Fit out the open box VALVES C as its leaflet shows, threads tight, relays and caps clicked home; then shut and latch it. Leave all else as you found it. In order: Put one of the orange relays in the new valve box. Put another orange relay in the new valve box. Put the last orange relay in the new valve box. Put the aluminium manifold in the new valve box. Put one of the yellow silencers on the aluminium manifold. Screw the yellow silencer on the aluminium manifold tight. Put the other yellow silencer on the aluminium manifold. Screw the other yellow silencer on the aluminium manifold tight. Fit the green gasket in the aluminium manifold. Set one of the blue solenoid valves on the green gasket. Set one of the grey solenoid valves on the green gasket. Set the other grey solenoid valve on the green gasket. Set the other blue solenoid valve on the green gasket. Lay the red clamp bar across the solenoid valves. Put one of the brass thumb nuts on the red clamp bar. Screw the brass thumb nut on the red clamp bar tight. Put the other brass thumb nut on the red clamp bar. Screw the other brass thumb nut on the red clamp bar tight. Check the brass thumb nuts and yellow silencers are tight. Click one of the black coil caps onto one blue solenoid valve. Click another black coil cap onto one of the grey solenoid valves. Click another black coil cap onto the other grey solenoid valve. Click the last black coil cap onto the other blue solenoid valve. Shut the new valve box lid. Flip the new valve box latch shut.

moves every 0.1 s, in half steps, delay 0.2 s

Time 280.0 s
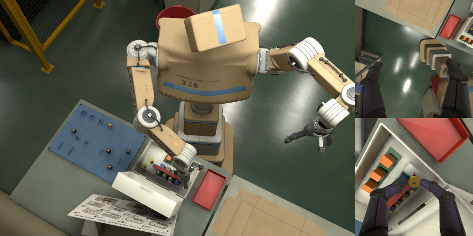C564 R504900367500600500526500404024t500480646i500520646e469809402 L616798372500600500400500508126t500575646i500426647e604741426

R496498505500468500500i500501500
R498496503500470500500
R498496503500466500500
R498498503498442499500
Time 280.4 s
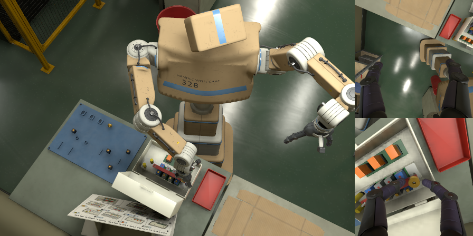C564 R504900367500600500555500416034t500475646i500525646e470807402 L616798372500600500400500508126t500575646i500426647e603740426

R498498503498418499500
R498496503500408500500
R498496506500406500500
R498496503500406500500e506498502
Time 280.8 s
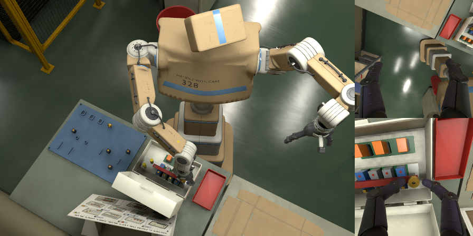C564 R504900367500600500585500447034t500475646i500525646e470804402 L616798372500600500400500508126t500575646i500426647e603740426

R498498503500406500500t500505500i500495500
R498498503500406500500t500511500i500489500e506502499
R498496503500412500500i500489500e504506498
R496498505500448500500t500502500i500496499
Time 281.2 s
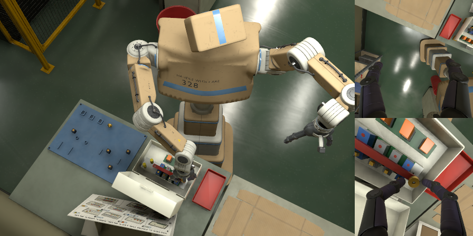C564 R504900367500600500599500516032t500475646i500524646e471802402 L616798372500600500400500508126t500575646i500426647e604741426

R499498504500492500500t500511495i500482492
R498498503500542500500t500522488i500467481
R498498503500584500500t500529484i500459474
R498496503500602500500
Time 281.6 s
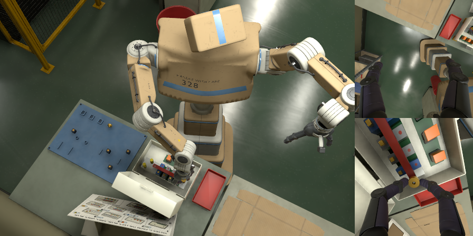C564 R504900367500600500585500553019t500482646i500518646e471803402 L616798372500600500400500508126t500575646i500426647e604741426

R498496503500608500500t500529485
R498496503500608500500i500460475e500518503
R498496503500608500500
R498496503500608500500e504508501
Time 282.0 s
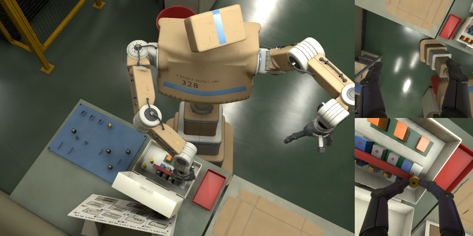C564 R504900367500600500599500484016t500483645i500516645e470808402 L616798372500600500400500508126t500575646i500426647e604741426

R498496503500610500500e507500500
R498496503499606502500e505500504
R498496503499600502500
R498496503500562500500
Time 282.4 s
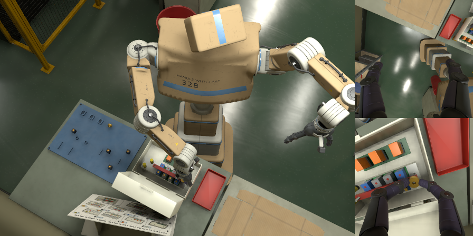C564 R504900367500600501555501416016t500484645i500516645e469809402 L616798372500600500400500508126t500575646i500426647e604740426

hold
hold
R496496505498500499500
hold
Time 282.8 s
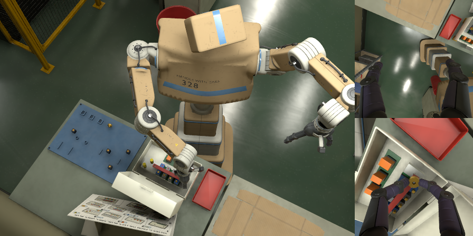C564 R504900367500600501510501400016t500484645i500516645e469811402 L616798372500600500400500508126t500575646i500426647e605741427

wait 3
Rt500515493i500477490
Rt500499500i500499500
Rt500498500i500502500
Rt500496500i500504500
Rt500496500i500504500
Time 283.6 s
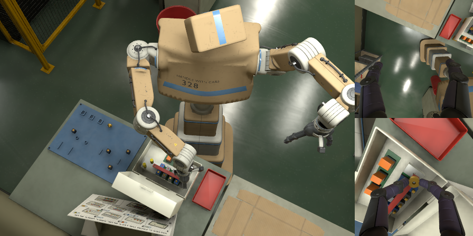C564 R504900367500600500510500401019t500482645i500518646e468811402 L616798372500600500400500508126t500575646i500426647e604741427

Rt500497500
Rt500498500
Rt500498500i500502500
Rt500498501
Rt500498501i500502501
R496482505500498500500e503484500
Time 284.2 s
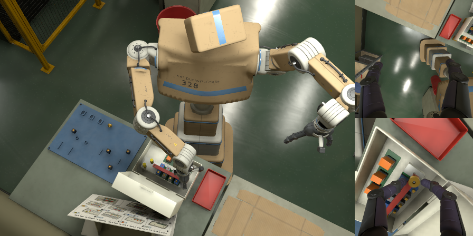C564 R504900367500600500510500400029t500477645i500522646e468811402 L616798372500600500400500508126t500575646i500426647e605741427

R488456509e492460494
R463448522499490504500t500499500i500501500e461446495 Le502502494
R425466543498476509500e428450499
R398482559498468513500e414456505
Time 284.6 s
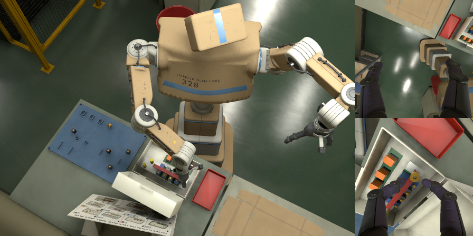C564 R503894368500600500512500401032t500475646i500524647e467806401 L616798372500600500400500508126t500575646i500426647e602739426

R390490562498468513500e419458511
R388498566498468516500
R389498564496466515500
R390498562495466514500
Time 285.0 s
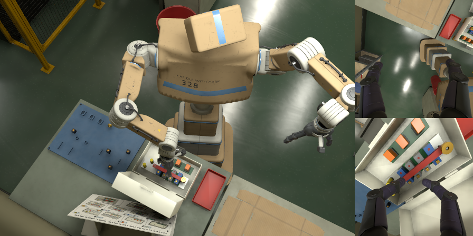C564 R481891380491599495534499406034t500475646i500525647e448796402 L615798372500600500400500508126t500575646i500426647e604741427

R392498564495466514500
R390498562495466514500e420490540
R392498564493468512500e415494549
R392498564492468511500e406508565
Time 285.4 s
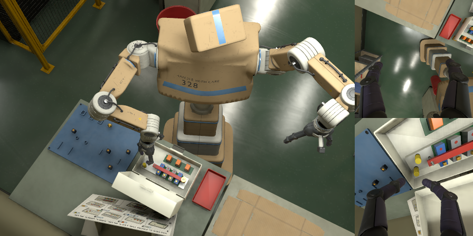C564 R457891393483598487558499418034t500475646i500525647e429792409 L615798372500600500400500508126t500575646i500426647e604741426

R393500562492468511500e395520586
R397500560490468510500
R403498559490470510500
R411502561491472508500
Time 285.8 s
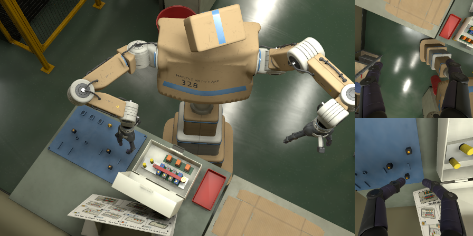C564 R433891406480595476576499435034t500475646i500525647e407794424 L615798372500600500400500508126t500575646i500426647e604741426

R431514565491474506500
R449522571491478506500
R463530579491480506500e516542715
R475538589494482505500e546528708
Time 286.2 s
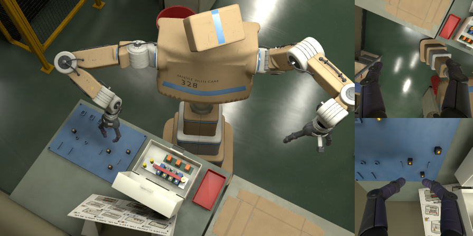C564 R416894419482592465588499452034t500475646i500525647e387804464 L615798372500600500400500508126t500575646i500426647e605741426

R478542596494484505500e584532701
R488550596492486504500
R493548582492488504500e616544635
R497540553494490501500e602554587
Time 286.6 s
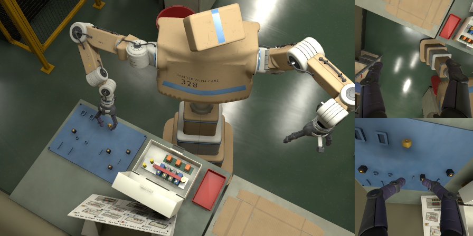C564 R410903439484590459593500463034t500475646i500525647e396813510 L615798372500600500400500508126t500575646i500426647e605741426

R501530526e571550546
R503514510
hold
hold
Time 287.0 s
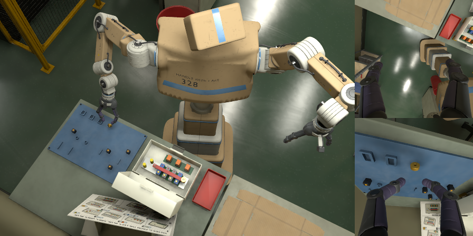C564 R409912448485588456595500469034t500475646i500525647e417824530 L615798372500600500400500508126t500575646i500426647e605741426

hold
hold
hold
R504498501
R506498499e509512502
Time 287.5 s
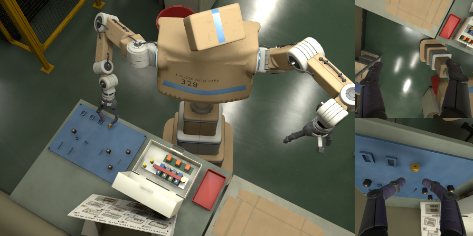C564 R409912448485589456595500469034t500475646i500525647e418824531 L615798372500600500400500508126t500575646i500426647e604741426

R503498500e509510504
Re502502501
hold
hold
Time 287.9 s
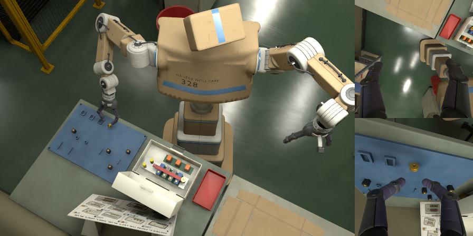C564 R409912448485589456595500469034t500475646i500525647e419826531 L615798372500600500400500508126t500575646i500426647e604741426

R500506503e509512502
R500508503e515518504
hold
R502498501
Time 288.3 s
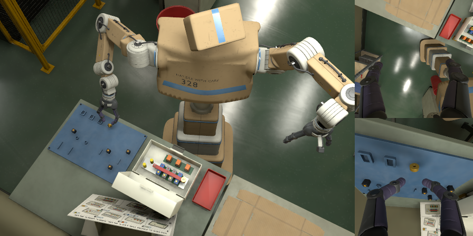C564 R409913448485589456595500469034t500475646i500525647e420826531 L615798372500600500400500508126t500575646i500426647e604741426

hold
hold
R503510500515500494500e452500464
R501524498530500487500e422512431
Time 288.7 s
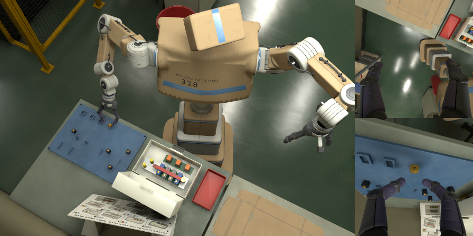C564 R409913448485589456595500469034t500475646i500525647e421828531 L615798372500600500400500508126t500575646i500426647e604741426

R497528498530500490500e452542434
R496526499521500496500t500505500i500495500e499564459
R499526502511500498500e522564477
R503522502504500498500t500505500i500495500e530552490
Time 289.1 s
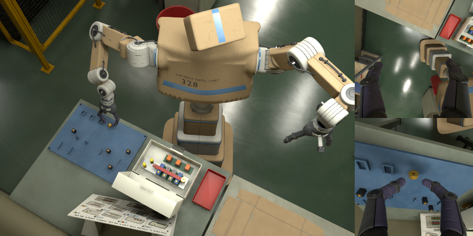C564 R409918448491595470595499469034t500475646i500525647e412832522 L615798372500600500400500508126t500575646i500426647e604741426

R506512502t500505500i500495500e519528494
Rt500502500i500497500e506510495
Rt500508497i500488496
Rt500516493i500476489
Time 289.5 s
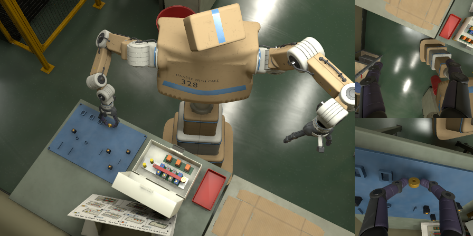C564 R409923448492596475595499469023t500480646i500520647e417843519 L615798372500600500400500508126t500575646i500426647e604741426

Rt500521490i500469484
Ri500471485
hold
Rt500520491i500470485
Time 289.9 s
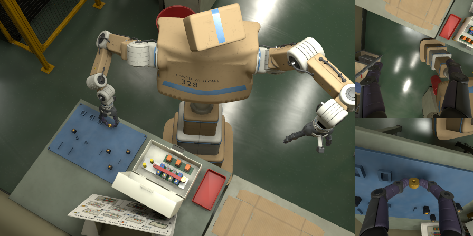C564 R409923448492596475595500469017t500483645i500517646e417843519 L615798372500600500400500508126t500575646i500426647e604741426

R500492503
R499470502e468466493
R498446499504494498500e436440479
R490444493519478494500e399428431
R477454488533462492500e378406376
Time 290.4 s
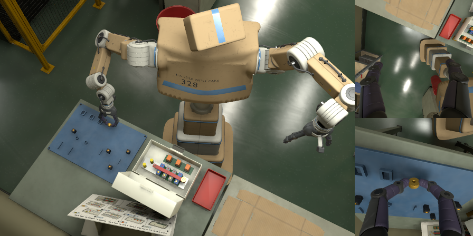C564 R409920448492596475595500469017t500483645i500517646e414840519 L615798372500600500400500508126t500575646i500426647e604741426

R469470484542454494500e384382338
R471484486545452497500e420380317
R471488486546450502500e459398306
R474490485545450507500e494434315 Le503500500
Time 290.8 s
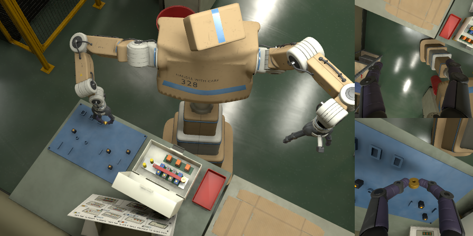C564 R405911446499600495600500493017t500483645i500517646e392820496 L615798372500600500400500508126t500575646i500426647e605741426

R476494485544450508500e523476337
R478498483543450513500e538506353
R478502483541450519500e549528369
R480506487539450522500
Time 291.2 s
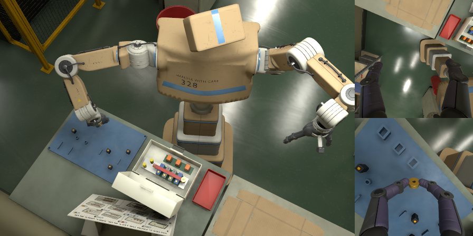C564 R398910443491596528595500530017t500483645i500517646e388805458 L615798372500600500400500508126t500575646i500426647e604741426

R478508489537450528500
R478508489534450531500e590548390
R480518490534458535500
R486530492531468536500
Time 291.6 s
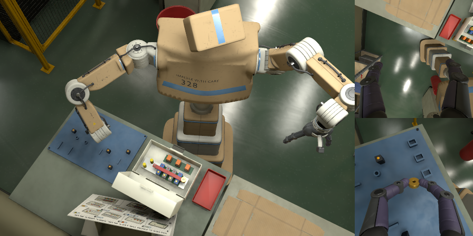C564 R392912440463581546577499563017t500483645i500517646e400812432 L615798372500600500400500508126t500575646i500426647e604741426

R494534495524480531500
R498530499515492524500
R500518503508498513500
hold
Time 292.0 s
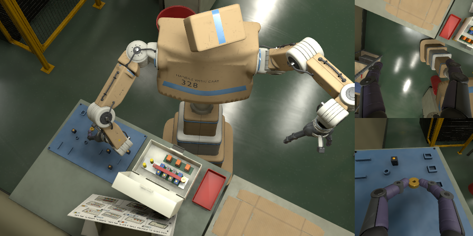C564 R388917438434556550560498580017t500483645i500517646e423830416 L615798372500600500400500508126t500575646i500426647e603740426

hold
hold
hold
hold
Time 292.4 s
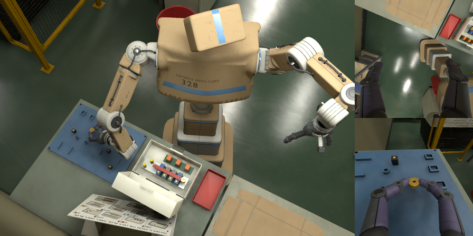C564 R388920438431550552559499581017t500483645i500517646e429836416 L615798372500600500400500508126t500575646i500426647e603740426

R500498503
R500502503
R500504503
R502504501
R502506501
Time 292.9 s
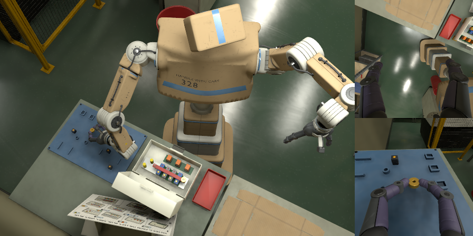C564 R388921438431551552559499581017t500483645i500517646e429836416 L615798372500600500400500508126t500575646i500426647e604740426

R502506501
R500504503
R500502503
hold
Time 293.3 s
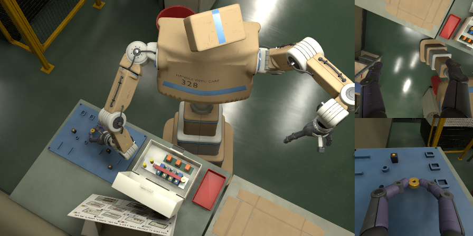C564 R388922438431551552559499580017t500483645i500517646e430838416 L615798372500600500400500508126t500575646i500426647e603740426

R500500503
R500502503
hold
R502500501
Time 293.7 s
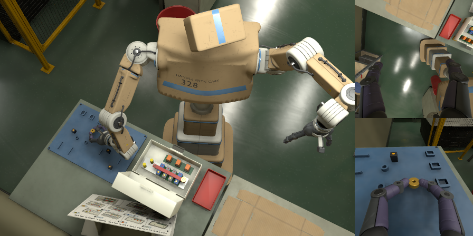C564 R388923438431551552559499581017t500483645i500517646e430838417 L615798372500600500400500508126t500575646i500426647e603740426

hold
hold
hold
Rt500511496i500483493
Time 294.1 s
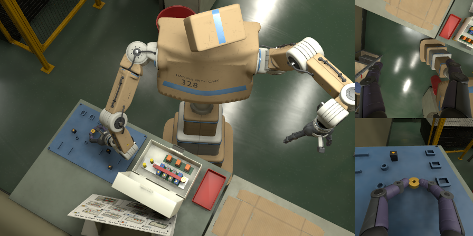C564 R389924438431550552559499581017t500483645i500517646e431839417 L615798372500600500400500508126t500575646i500426647e603740426

Rt500501500i500498500
Rt500498500i500502500
Rt500496500i500504500
Rt500493500i500507500
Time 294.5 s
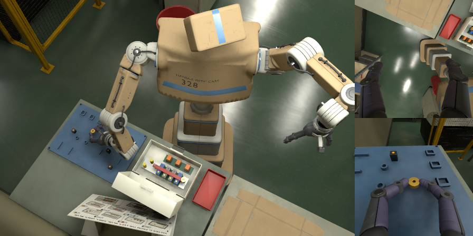C564 R389924438431551551559499581019t500482645i500518646e431839417 L615798372500600500400500508126t500575646i500426647e603740426

Rt500492500i500508500
Rt500495500i500505500
hold
hold
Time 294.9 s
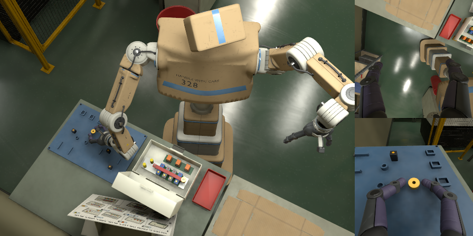C564 R388924438431551551559499581034t500474645i500525646e431839417 L615798372500600500400500508126t500575646i500426647e603740426

Rt500500501
R498486503496500495500
R498468503489500484500
R498452503480500473500
R496444505472500461500
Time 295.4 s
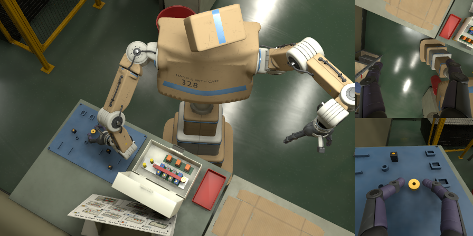C564 R388922438432554550559499581036t500473646i500526646e429837417 L615798372500600500400500508126t500575646i500426647e603740426

R497448508469502454500t500501500
R500462507466502452500e380418632
R501474506466500452500e399458667
R496476505465500454500e426480685
